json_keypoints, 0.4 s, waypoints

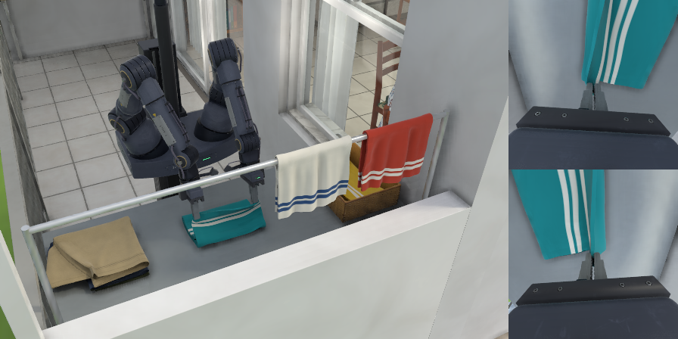R 474 -96 910, 23 0 -97, 97 0 23, 4. L 483 126 910, 23 0 -97, -97 -1 -23, 3. Base. Camera 1794 -497 2143, -72 34 -60, 43 90 0
{"right": {"points": [446.3, -95.7, 1026.5, 462.3, -96.1, 907.0, 485.5, -96.2, 912.5]}, "left": {"points": [455.0, 126.1, 1026.8, 472.0, 125.9, 907.5, 494.3, 126.1, 912.9]}, "base": [0.0, 0.0, 0.000]}

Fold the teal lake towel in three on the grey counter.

{"right": {"points": [401.3, -94.4, 1006.7, 424.5, -95.7, 888.4, 445.8, -95.7, 894.6]}, "left": {"points": [411.4, 125.4, 1007.8, 435.7, 125.7, 889.8, 457.1, 125.8, 896.3]}, "base": [-0.1, -0.1, -0.001]}
